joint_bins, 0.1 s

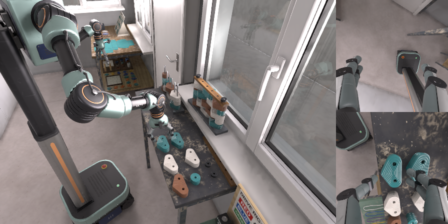R joints -31 60 104 49 -62 38, 315 -480 65, 10 -4 -99, 92 -38 10, 63, tips 0 -40 145, 12 40 147, -12 39 146. L joints 5 23 112 25 -115 99, 424 326 177, 0 0 -100, 0 -100 0, 126, tips 0 75 145, 12 -74 147, -12 -74 147. Torso joints 945. Base. Camera -112 -1030 782, 51 59 -62, 76 -65 0

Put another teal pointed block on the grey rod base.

129 126 127 127 128 127 127 128 128 128 128 128 128 128 128 128 128 128 128 128 128 128 255 128 128 128 128 128 128 128 128 128 128 128 128 128
